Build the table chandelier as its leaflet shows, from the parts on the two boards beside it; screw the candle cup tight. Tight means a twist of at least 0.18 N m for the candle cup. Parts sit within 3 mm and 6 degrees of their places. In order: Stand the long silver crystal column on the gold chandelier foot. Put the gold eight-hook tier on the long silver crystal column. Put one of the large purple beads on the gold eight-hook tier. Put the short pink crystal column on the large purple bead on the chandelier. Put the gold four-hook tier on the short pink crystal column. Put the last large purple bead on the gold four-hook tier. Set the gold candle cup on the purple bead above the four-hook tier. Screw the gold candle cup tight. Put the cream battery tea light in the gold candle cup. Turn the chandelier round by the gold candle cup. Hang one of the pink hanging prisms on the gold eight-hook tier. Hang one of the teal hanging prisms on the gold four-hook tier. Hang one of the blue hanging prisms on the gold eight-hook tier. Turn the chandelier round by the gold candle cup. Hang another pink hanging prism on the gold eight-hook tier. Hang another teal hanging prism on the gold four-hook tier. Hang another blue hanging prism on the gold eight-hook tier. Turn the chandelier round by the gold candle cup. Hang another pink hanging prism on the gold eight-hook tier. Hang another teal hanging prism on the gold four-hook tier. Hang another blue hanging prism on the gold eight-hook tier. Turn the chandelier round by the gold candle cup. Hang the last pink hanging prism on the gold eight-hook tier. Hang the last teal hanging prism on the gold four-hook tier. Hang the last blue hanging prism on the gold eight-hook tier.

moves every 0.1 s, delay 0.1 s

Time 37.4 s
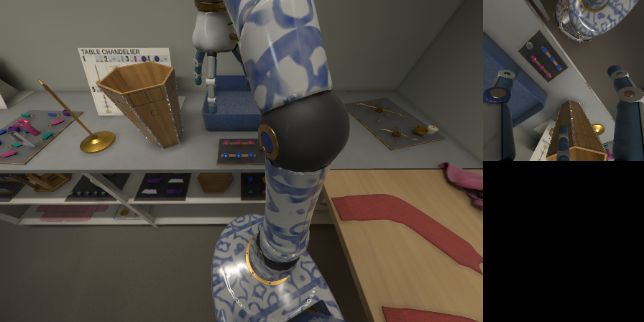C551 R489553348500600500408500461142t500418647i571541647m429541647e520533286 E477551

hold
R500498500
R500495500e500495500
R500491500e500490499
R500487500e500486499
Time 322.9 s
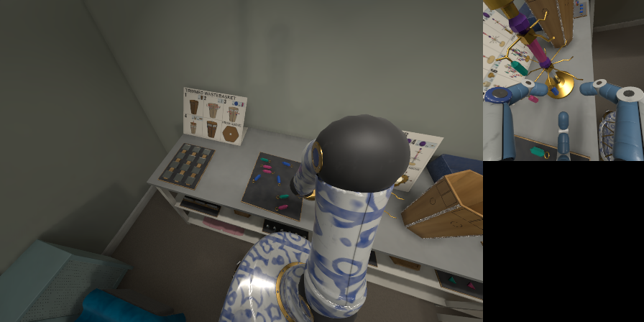C552 R602647314579561501454561436055t500465636i531518637m469518636e541537277 E520552

R525451502521524524500t500498503i502502503m498501503
R527454503519525524500t500499501i501501502
R531459505515527524500t500497503i502501503m498501503
R535463508512529525500
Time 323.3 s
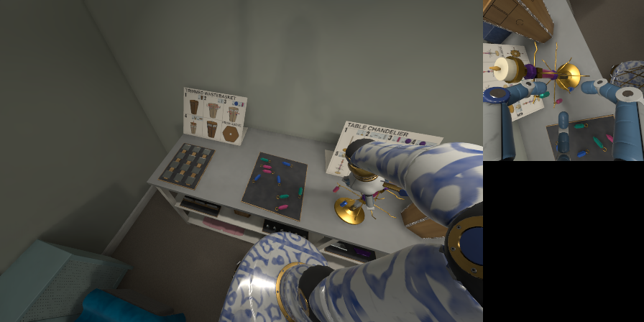C552 R612626315551586501416550479060t500463640i533519640m467519640e553531250 E520552

R538470515509530524500
R539477521506529522500
R534485521504525519500e522524569
R527491517503519516500e527524551
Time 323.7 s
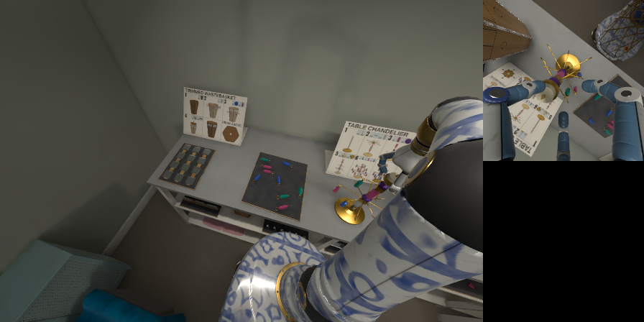C552 R628613320517599498405517526064t500461642i535520642m465520642e556535270 E520552

R516495510503512510500e522517529
R508499505502506505500e512509512
R502500502e505503504
R500500501500501500500
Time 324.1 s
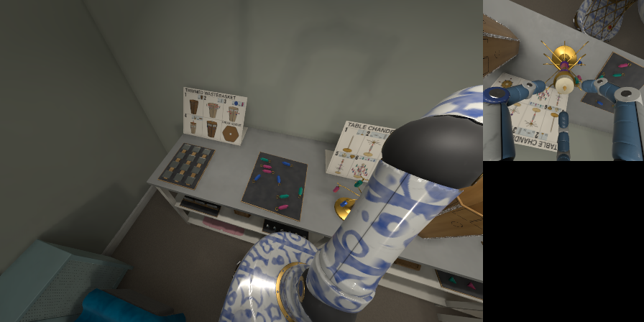C552 R635610325500600500410500544064t500461642i535520642m465520642e565542285 E520552

hold
hold
hold
R499507499
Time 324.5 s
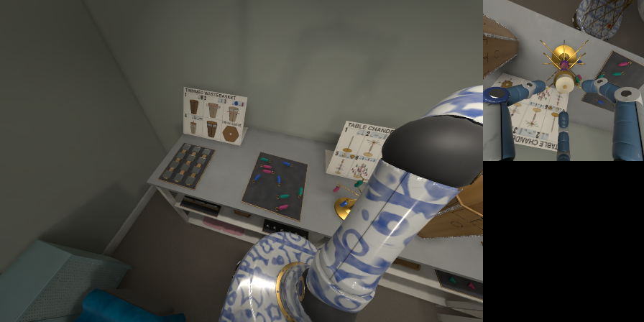C552 R635610326500600500411500545064t500461642i535520642m465520642e565542285 E520552

R499516499
R499525499
R499532499
R499533499
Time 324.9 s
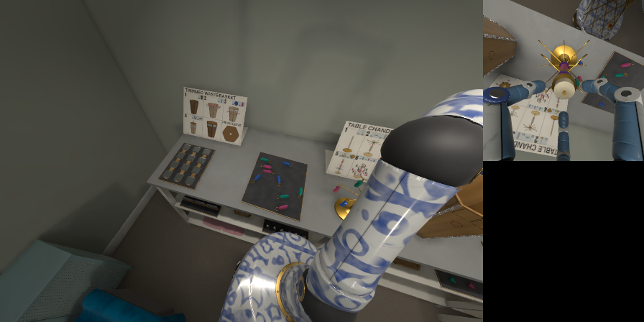C552 R635616325500600500411500545064t500461642i535520642m465520642e565543285 E520552

R499530500t500502498i497499497m503498497
R499522500t500507494i493496491m507496491
R500514500500501500500t500513491i490494491m510494491
Rt500510493i490494494m509495494
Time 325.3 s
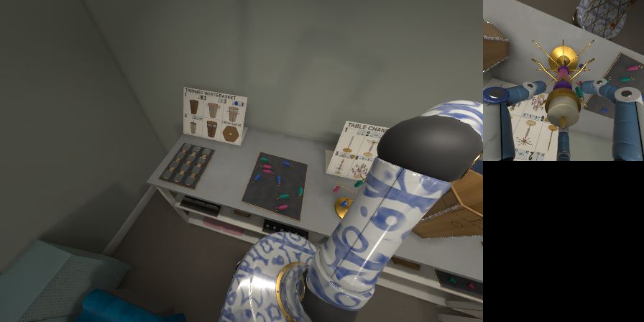C552 R634629325500600500411500545057t500463639i531518639m469518638e566544288 E520552

R500502500i491495498m509495498
Ri490494500m510494500
Rt500502500i489494500m511494500
Rt500505500i491495500m509495500
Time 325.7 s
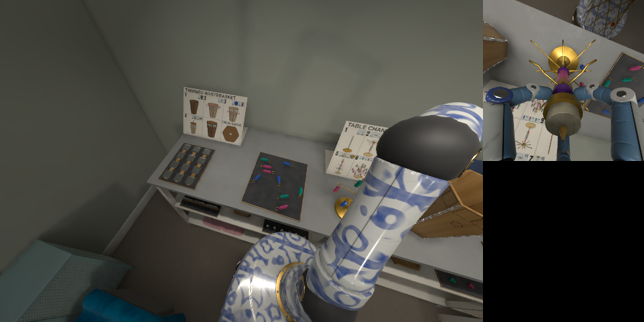C552 R634631325500600500411500546033t500473633i520511633m480512633e566545288 E520552

Rt500508500i495497499m505497499
Rt500512500i499500499m500500499
R501499500t500499499i497499498m503498498
R501496500t500498498i494497496m507497496
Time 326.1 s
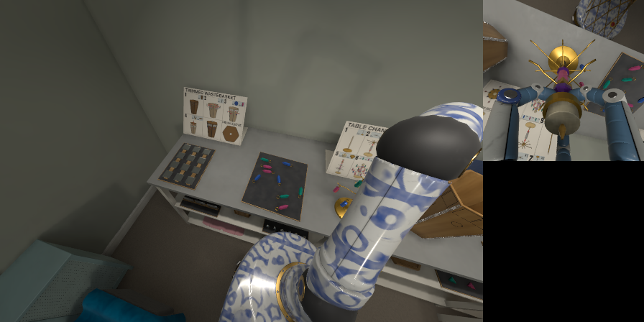C552 R634631325500600500411500546019t500481633i514508634m485508634e566544288 E520552

R500492500t500499497i491494494m510494494
R500489499t500502498i491495494m509495494
R500486499
R500483500
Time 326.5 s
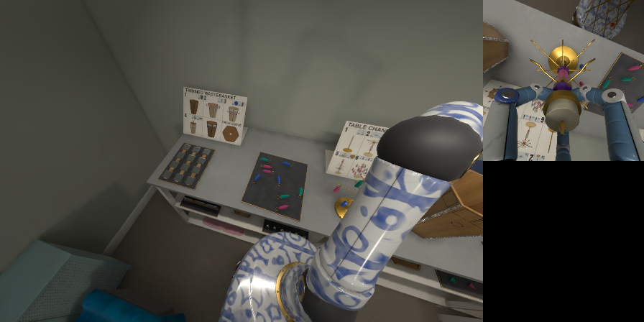C552 R634630325500600500411500546019t500478633i514507634m486507634e566544287 E520552

R499483500500501500500
R500487499500506500500
R500491499500512500500e496500503
R499486499500523500500e494502506
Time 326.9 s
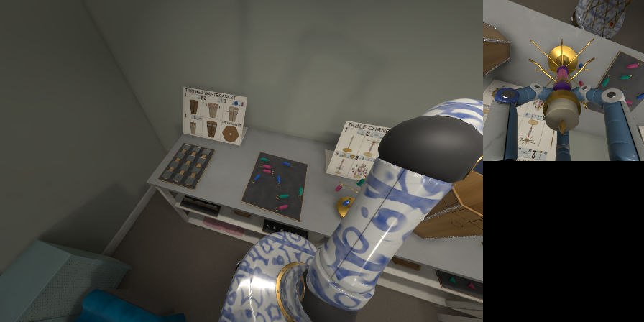C552 R634626325500600500413500549019t500478633i514507634m486507634e566544287 E520552

R499486500500534499500
R499490499500543499500
R499494499500549500500
R499494499500552500500
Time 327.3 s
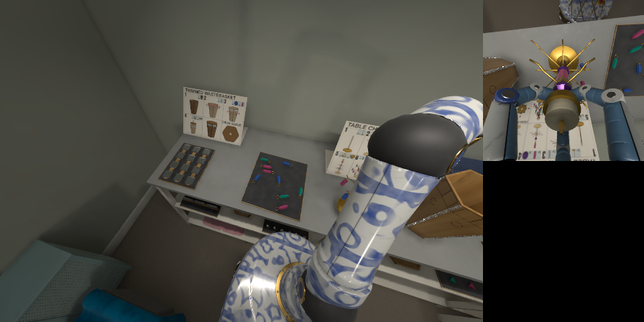C552 R634624325500600500446500584019t500478633i514507634m486507634e563545290 E520552

R499493499500551500500e492508514
R499493499500546500500e492508514
R499493499500539499500
R500493498500528499500
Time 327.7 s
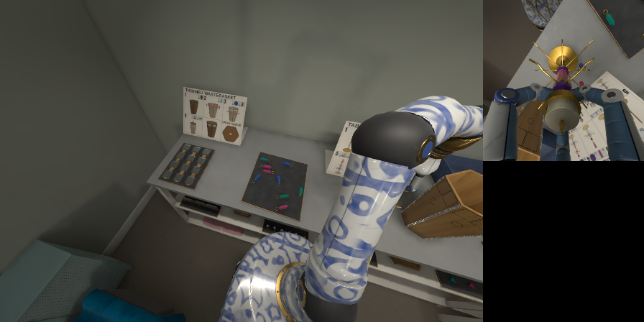C552 R634624325500600500518500598019t500478633i514507634m486507634e560548295 E520552

R499493499500517500500
R499497499500508500500
R499501499
R499502499500500500500
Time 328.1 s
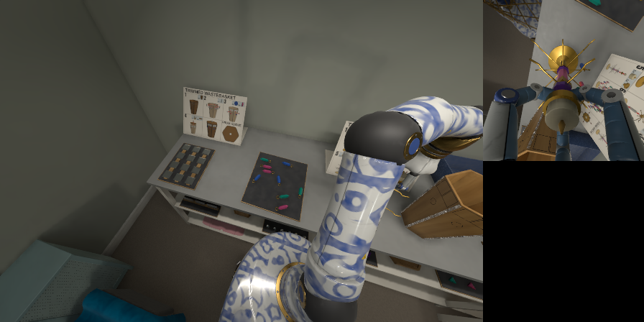C552 R634625325500600500546500589019t500478633i514507634m486507634e559549297 E520552

R500502499
R500502499
R499507498
R499504499t500500501i498500498m502500498
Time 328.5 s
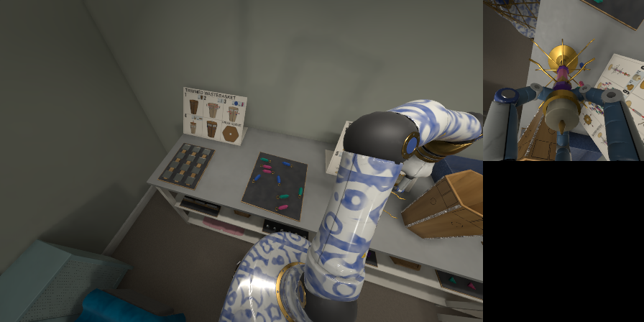C552 R634629325500600499546501589019t500478633i514507634m486507634e559550298 E520552

R499501499t500490507i510508506m489508506
Rt500483509i520513509m480513509
Ri521513508m479513508
R500501500i514508504m487508504
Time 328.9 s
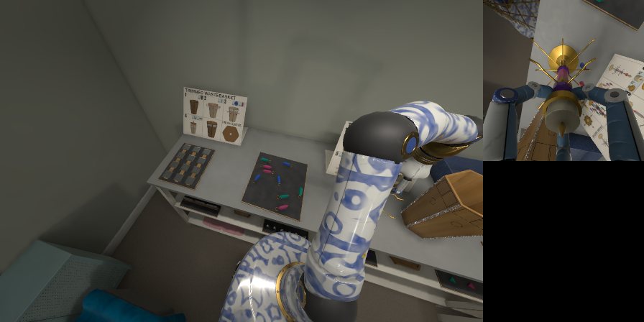C552 R635631325500600500546500589037t500470638i521512638m479512638e560550299 E520552

Rt500497501i506503501
Rt500498501
Rt500499500
R499499500t500500499
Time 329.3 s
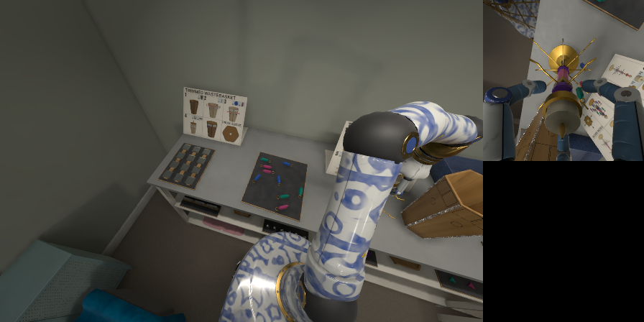C552 R635631325500600500546500589063t500462642i535520642m466520642e560551299 E520552

R500495500t500499500
R500488500
R500478500
R499468500e498495494
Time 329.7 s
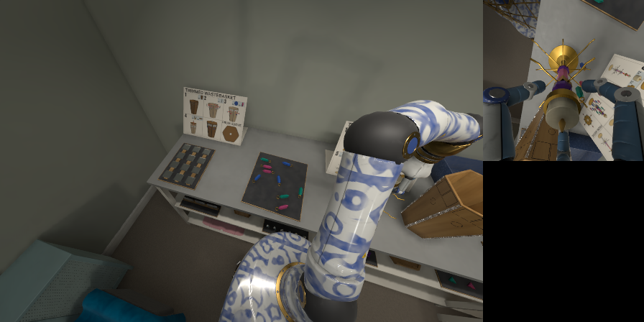C552 R635628325500600500546500589063t500461642i535520642m466520642e560550298 E520552

R498461499e497494492
R492460498500499500500t500502498i498499498m501499498e495491488
R474471494500495500500t500503498i497498499m503498499e481483478
R455485491500491500500t500506498i493496498m507496498e468476466
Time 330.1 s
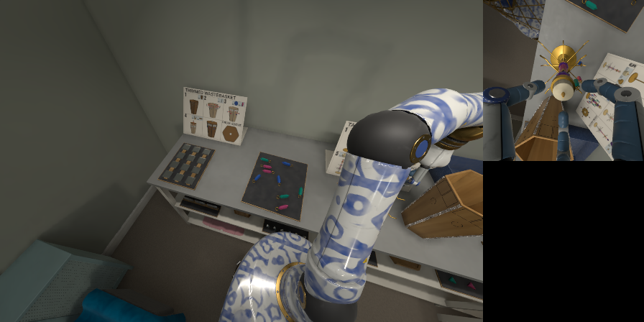C552 R633613325500600500545500589063t500461642i534520642m466519641e558546294 E520552

R445503492500489501500t500502497i498499496m502499496e467477459
R446518494499488501500t500501500i499500500m501500500e474482459
R452532499499488501500t500502500i497499499m503499499e483488469
R457542503499488501500t500500498i498499495m502499495e488494483
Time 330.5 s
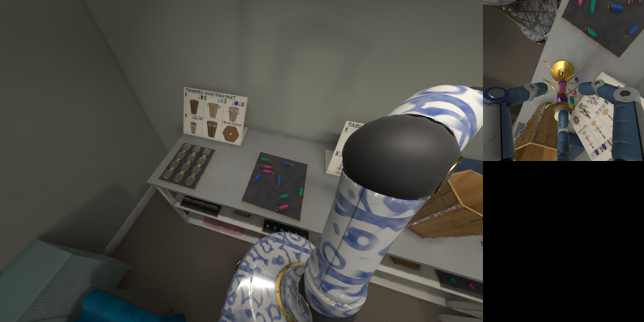C552 R612613322501600500531499595054t500465639i530517638m470517638e545537277 E520552

R460546506500489501500t500502494m501499494e490499494
R461547506500489501500t500502494i499500495m500500495
R462546505500488500500t500503496i499500498m501500498
R462546505500488500500i498499499m502499499
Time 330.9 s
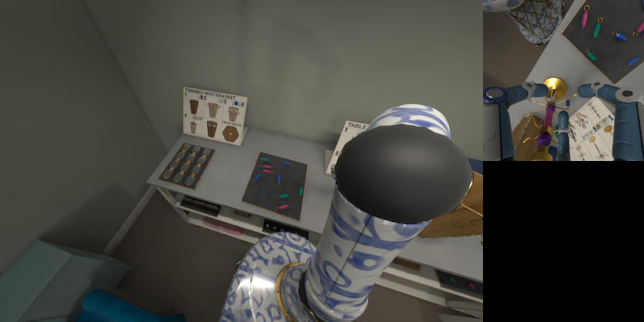C552 R594632323500600500514500599049t500467634i527516634m472516634e540536273 E520552

R463546506501489500500t500502499
R463546506501489500500t500503500i497498500m503498500e487509519
R462546505501489501500t500503500e485512522
R462545505500489501500i497498500m503498500
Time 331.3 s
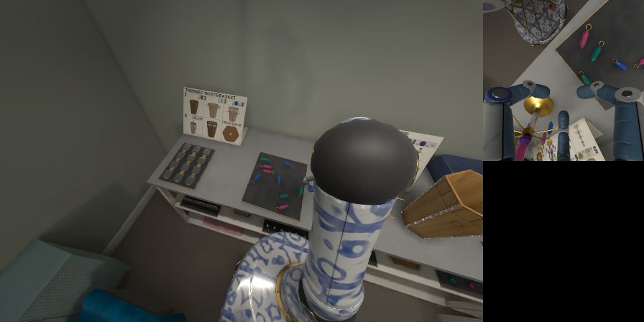C552 R577653326501600500497500600044t500470632i526515633m474515633e534539280 E520552

R463545505501489501500t500503500
R464544506501489501500t500503499i497498498m502498498
R469538505501491500500t500502500i499499500m502499500
R476529504501493500500t500501499i498499499m502499499
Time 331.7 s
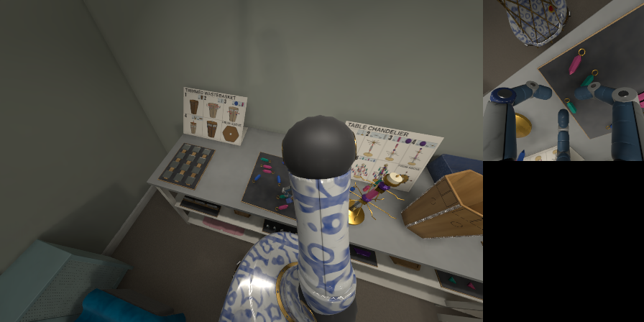C552 R561674328500600499480501598037t500473632i523513633m477513632e529546291 E520552

R485517502501495501500t500502499i496497498m505498498
R493508501t500499500i499500500m501500500
R497503501t500502500i497498499m503498499
Rt500500501i502501502m498501502
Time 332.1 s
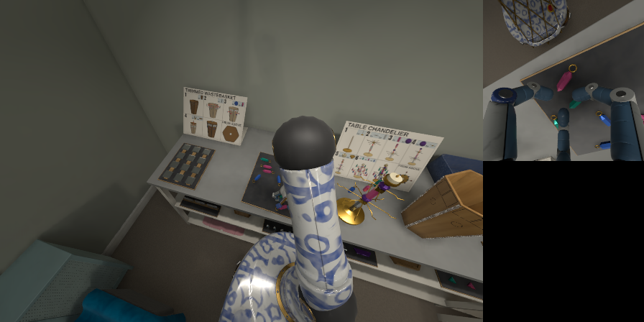C552 R554682328500600500473500596031t500475632i520511631m480512631e527550296 E520552

Ri502501501
hold
hold
R500505500
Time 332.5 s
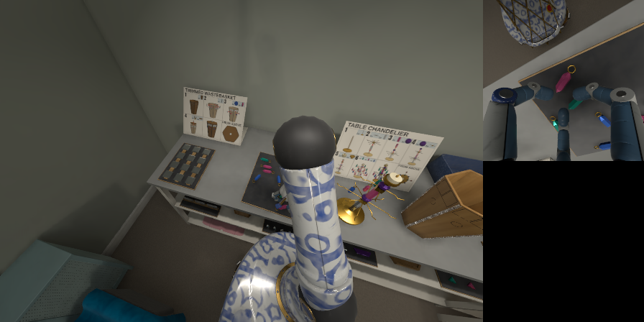C552 R554683329500600500473500596033t500475632i521512632m479512633e528550296 E520552

R499512500
R499521500500501500500e502513516
R498526500
R499524500
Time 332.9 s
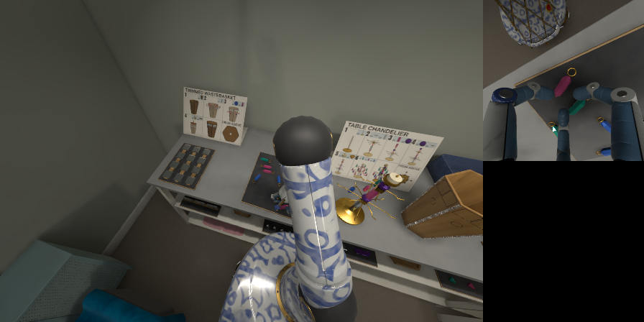C552 R553688329500600500473500596034t500475632i522512632m479512633e528553300 E520552

R500517500
R500510500
R499505500
R500502500
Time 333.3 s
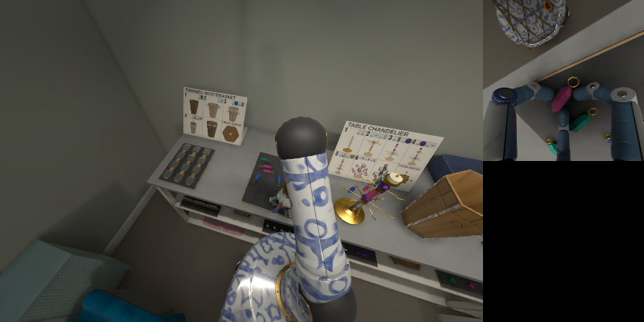C552 R553696329500600500474500597034t500475632i522512632m479512633e531558306 E520552

hold
hold
Rt500503500i498499500m502499500
Rt500505500i496498500m504498500
hold
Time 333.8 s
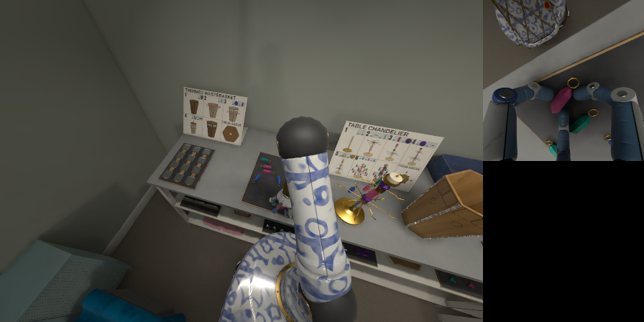C552 R553696329500600500474500597032t500476632i521512632m479512632e532558306 E520552

Rt500504500i496498500m504498500
Rt500498500i500500501m500500501
Rt500500499i498499498m502498498
Rt500501498i496498497m504497497
Ri497498498m503498498
